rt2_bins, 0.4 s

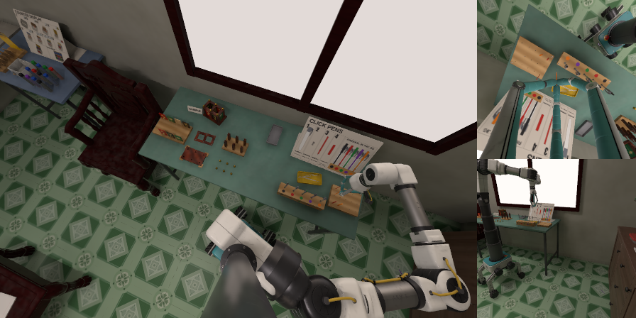R 515 -231 1030, 1 0 -100, -29 96 -1, 0, tips 0 -6 199, 5 3 199, -6 4 199. Base. Head 39 69. Camera 19 26 2039, 28 23 -93, 63 -78 -1

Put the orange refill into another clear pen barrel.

0 113 136 126 128 128 128 255 128 128 128 128 128 128 128 128 128 128 128 128 128 128
